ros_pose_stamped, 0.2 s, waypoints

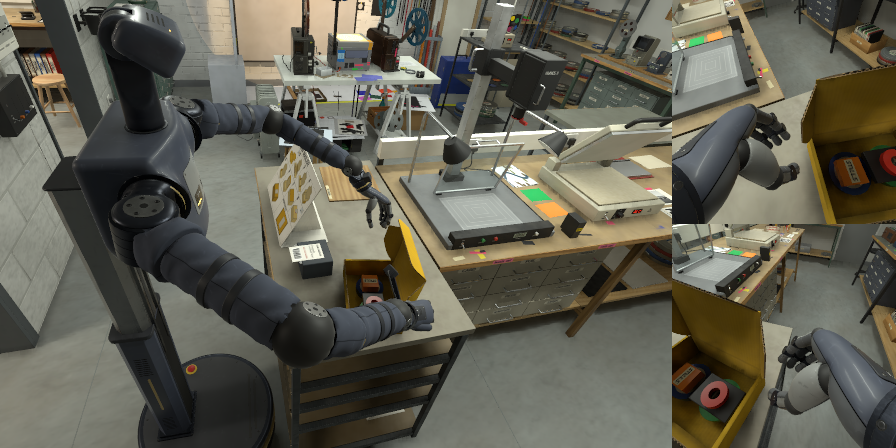R 637 -198 1051, 0 53 -85, 100 0 0, 39, tips 15 20 124, 21 74 126, 4 74 125, -12 75 122, -27 77 110. L 663 173 1053, -8 -46 -89, -99 -3 10, 35, tips 15 -22 124, 21 -72 125, 4 -72 125, -13 -72 121, -28 -74 109. Base. Camera 261 -765 1860, 20 75 -63, 98 -20 8
right_pose: {position: {x: 0.6372, y: -0.1975, z: 1.0514}, orientation: {x: -0.678, y: -0.682, z: -0.195, w: 0.193}}
right_gripper: {position: 0.0393}
right_thumb: {thumb_x: 0.0152, thumb_y: 0.0199, thumb_z: 0.1244}
right_index: {index_x: 0.0212, index_y: 0.0744, index_z: 0.1256}
right_middle: {middle_x: 0.0038, middle_y: 0.0740, middle_z: 0.1251}
right_ring: {ring_x: -0.0125, ring_y: 0.0745, ring_z: 0.1217}
right_little: {little_x: -0.0275, little_y: 0.0768, little_z: 0.1096}
left_pose: {position: {x: 0.6628, y: 0.1734, z: 1.0528}, orientation: {x: 0.705, y: -0.668, z: 0.133, w: 0.198}}
left_gripper: {position: 0.0347}
left_thumb: {thumb_x: 0.0151, thumb_y: -0.0220, thumb_z: 0.1242}
left_index: {index_x: 0.0210, index_y: -0.0718, index_z: 0.1251}
left_middle: {middle_x: 0.0039, middle_y: -0.0718, middle_z: 0.1252}
left_ring: {ring_x: -0.0129, ring_y: -0.0723, ring_z: 0.1214}
left_little: {little_x: -0.0277, little_y: -0.0738, little_z: 0.1095}
base: {forward: 0.0000, left: 0.0000, turn_left: 0.000}

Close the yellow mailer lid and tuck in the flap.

right_pose: {position: {x: 0.6561, y: -0.1965, z: 1.0573}, orientation: {x: -0.659, y: -0.698, z: -0.205, w: 0.191}}
right_gripper: {position: 0.0404}
right_thumb: {thumb_x: 0.0152, thumb_y: 0.0189, thumb_z: 0.1244}
right_index: {index_x: 0.0205, index_y: 0.0742, index_z: 0.1256}
right_middle: {middle_x: 0.0038, middle_y: 0.0742, middle_z: 0.1250}
right_ring: {ring_x: -0.0125, ring_y: 0.0755, ring_z: 0.1217}
right_little: {little_x: -0.0276, little_y: 0.0762, little_z: 0.1095}
left_pose: {position: {x: 0.6733, y: 0.1731, z: 1.0566}, orientation: {x: 0.705, y: -0.668, z: 0.136, w: 0.196}}
left_gripper: {position: 0.0351}
left_thumb: {thumb_x: 0.0147, thumb_y: -0.0222, thumb_z: 0.1243}
left_index: {index_x: 0.0209, index_y: -0.0710, index_z: 0.1251}
left_middle: {middle_x: 0.0040, middle_y: -0.0714, middle_z: 0.1251}
left_ring: {ring_x: -0.0129, ring_y: -0.0715, ring_z: 0.1213}
left_little: {little_x: -0.0277, little_y: -0.0740, little_z: 0.1095}
base: {forward: -0.0001, left: 0.0000, turn_left: 0.000}
